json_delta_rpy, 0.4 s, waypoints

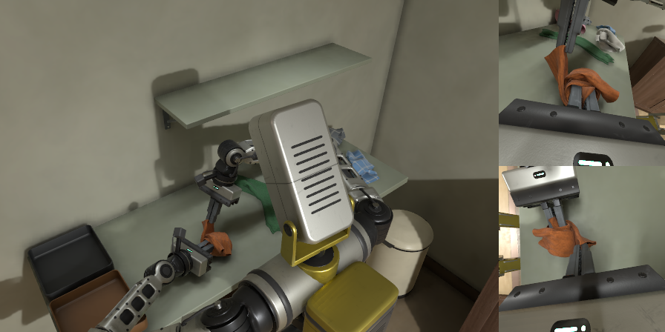R 415 3 90, 0 38 -92, 97 21 9, 2. L 370 28 40, 20 -94 -28, -98 -21 0, 4. Base. Camera -303 468 917, 61 -52 -60, -65 -76 0

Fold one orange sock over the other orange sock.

{"right": {"position": {"x": -12.0, "y": 17.1, "z": 28.8}, "rotation": {"roll": 1.5, "pitch": -6.8, "yaw": -0.1}, "grip": 0.03}, "left": {"position": {"x": 14.9, "y": 3.1, "z": -0.2}, "rotation": {"roll": 0.0, "pitch": -0.1, "yaw": 0.1}, "grip": 0.03}}
